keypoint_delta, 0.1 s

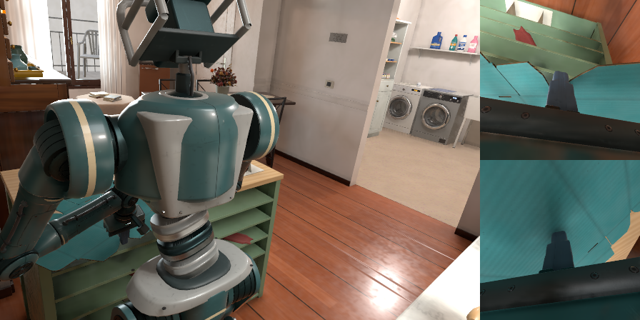R -389 644 1113, -52 86 2, -69 -41 -59, 0. L -306 657 913, -14 94 30, -76 10 -65, 0. Base. Camera 663, 4 36 93, 99 -10 0

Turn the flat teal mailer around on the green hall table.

R497502502500500500500500500 L470500492489499497489500497
